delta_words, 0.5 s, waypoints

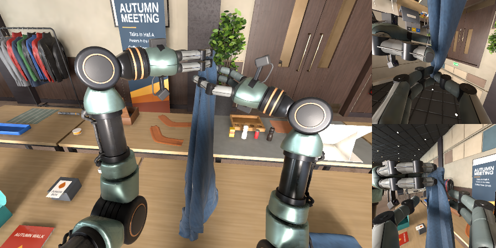R 50 127 434, -81 -17 57, 58 0 82, 56, tips 0 -37 145, 12 36 146, -12 36 146. L 45 79 432, 86 0 50, -50 0 86, 0, tips 0 8 144, 12 -7 145, -12 -5 145. Base. Head 6 32. Camera 1700, 0 53 85, 100 0 0

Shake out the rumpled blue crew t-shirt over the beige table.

R right 0 tipaway 0 close 19t500513499i500490500m500490500 L right 0 tipaway 0t500479487i500516491m500515492 B500500500
